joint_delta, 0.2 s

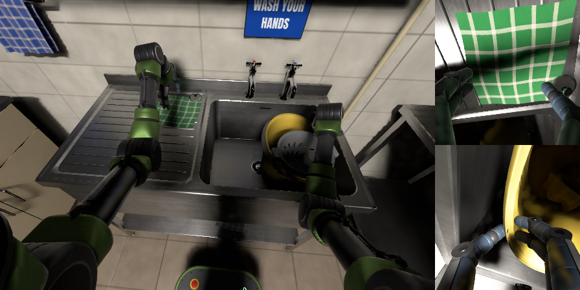R joints 12 34 80 152 65 55, 765 -404 879, 40 -1 -91, -47 86 -22, 8, tips 0 -8 145, 12 18 146, -12 17 146. L joints 6 54 66 14 -83 162, 788 268 983, -1 -1 -100, 96 -27 -1, 100, tips 0 59 145, 12 -58 147, -12 -58 146. Torso joints 513. Camera 112 6 1513, 62 5 -78, 9 -100 0

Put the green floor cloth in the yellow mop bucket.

R499499501498500500492t500513494i500489497m500491497 L501499501495501499501t500500500i500500500m500500500
